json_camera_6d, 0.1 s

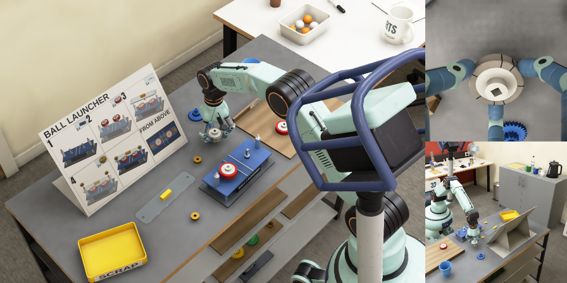R 8 -28 1810, 3 68 74, -98 -13 16, 50, tips 0 -32 146, 29 17 146, -29 16 146. Base. Camera 1367, -2 -67 -75
{"arm": {"position": [0.008, -0.028, 1.810], "rotation": [-0.200, 0.726, -0.658, -0.979, -0.129, 0.155], "gripper": 0.050, "thumb": [0.000, -0.032, 0.146], "index": [0.029, 0.017, 0.146], "middle": [-0.029, 0.016, 0.146]}, "base": [0.000, 0.000, 0.000]}

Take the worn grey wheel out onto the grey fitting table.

{"arm": {"position": [0.008, -0.015, 1.824], "rotation": [-0.199, 0.729, -0.655, -0.980, -0.132, 0.151], "gripper": 0.035, "thumb": [0.000, -0.021, 0.143], "index": [0.014, 0.009, 0.141], "middle": [-0.014, 0.008, 0.141]}, "base": [0.000, 0.000, 0.000]}
